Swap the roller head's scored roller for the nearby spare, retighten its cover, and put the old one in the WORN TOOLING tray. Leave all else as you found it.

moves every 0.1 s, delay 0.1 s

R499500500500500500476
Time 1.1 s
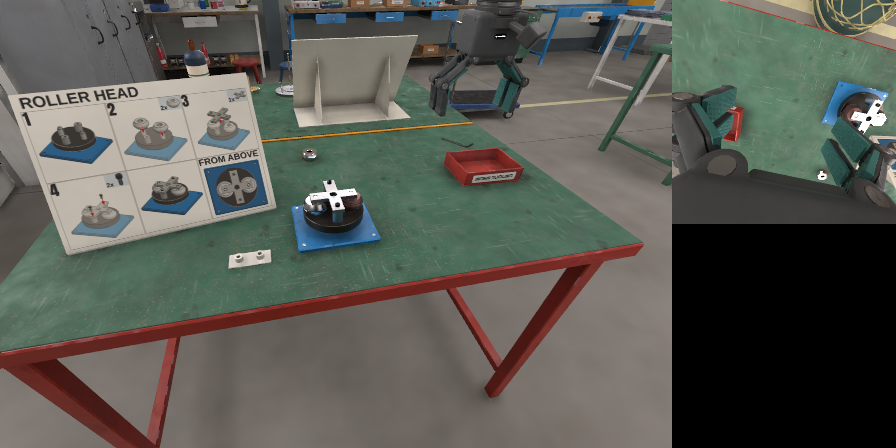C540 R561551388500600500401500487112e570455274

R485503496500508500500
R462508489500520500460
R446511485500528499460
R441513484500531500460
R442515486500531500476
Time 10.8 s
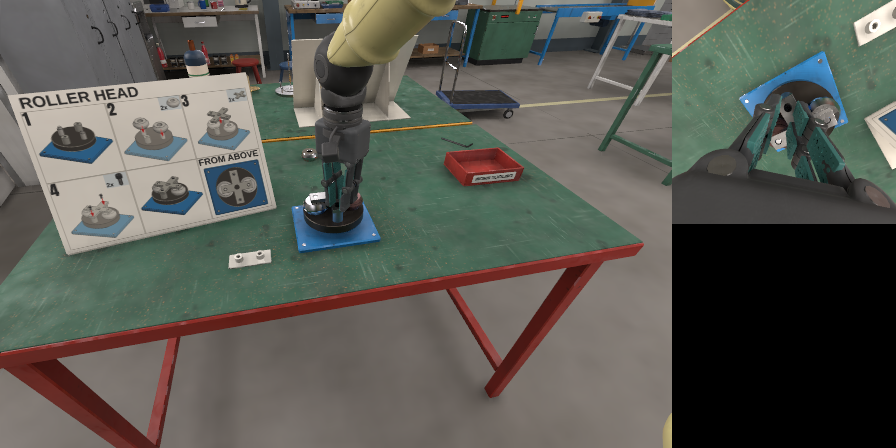C540 R504587374500600500417500555019e559460292

hold
hold
hold
hold
R499500500499488500500
R496500501499466500500
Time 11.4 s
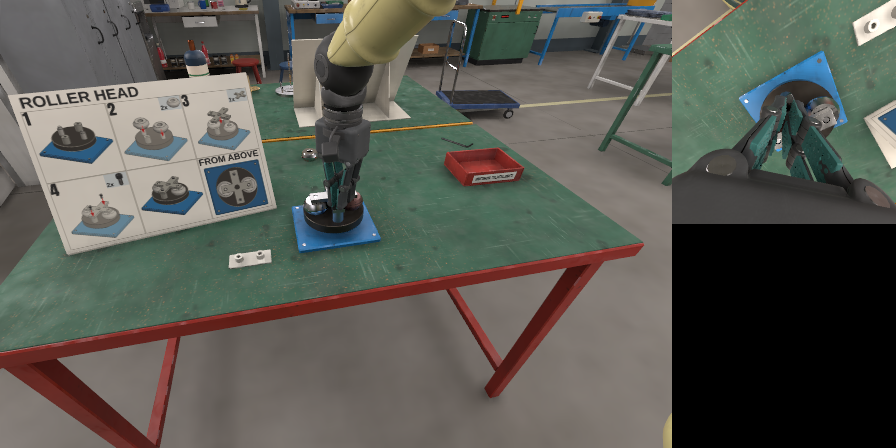C540 R504587374500600501417499555008e559460292

R494500501500452500500e537515525
R493500500500448500500e541519527
R493500499500447501500
R493500498499446501500
R493500496499446501500
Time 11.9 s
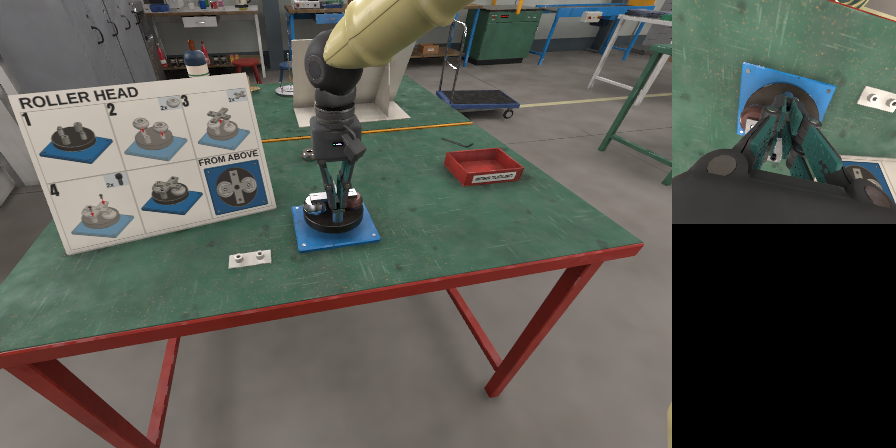C540 R501587374501600501403501476008e576468303

R494500495499447501500e535526525
R495500494499447501500e535528525
R496500493498447502500e532528523
R497500492499446501500e529528521
R498500491499446501500e527528519
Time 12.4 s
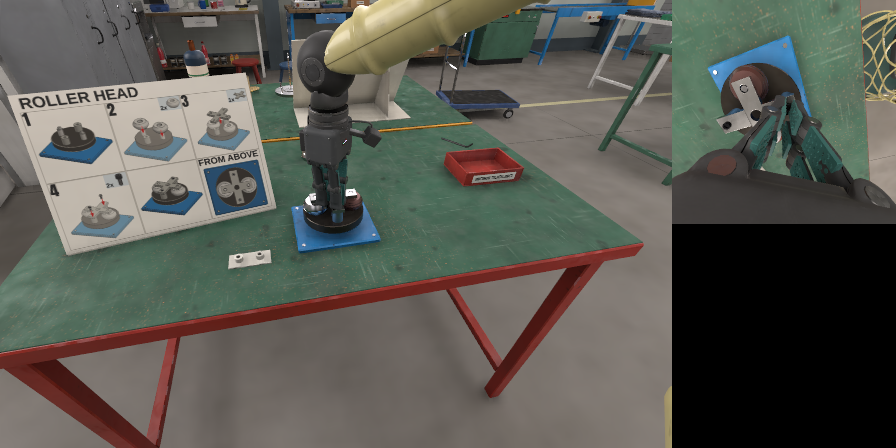C540 R499587372501600501469501405008e593481315

R499500491498447501500e525529518
R500500492498447501500e524529517
R502500492499447501500e523528516
R503500493499446501500e522528515
R504500494498446500500e520528514
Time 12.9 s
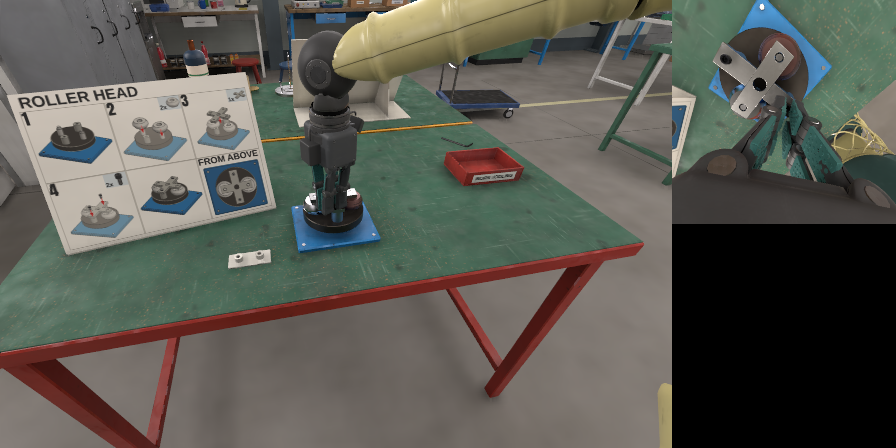C540 R499586369500600501564501423008e605495324

R505499495498446500500e518527512
R506499496499446500500e517526511
R506499497499447500500e516525510
R506499499499447500500e513524509
R506499500499447500500e512523509
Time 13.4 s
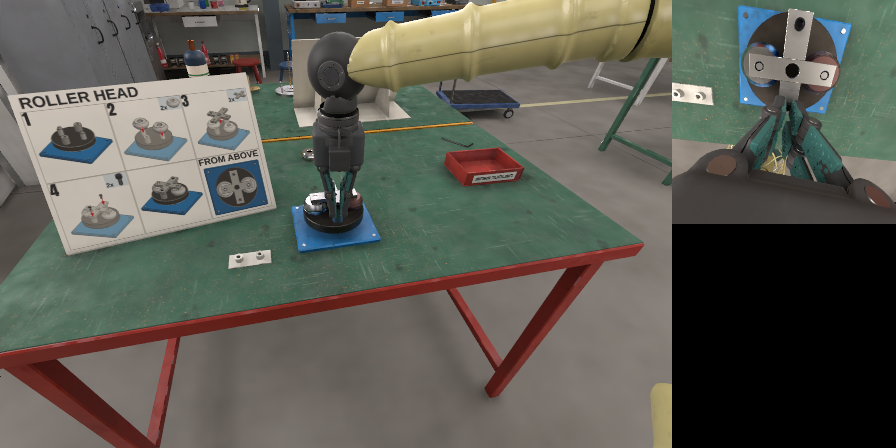C540 R502586368500600501599500513008e615509330

R505500500499458500500e508518507
R503500499499479500500e504509503
hold
hold
R501500498499499499514
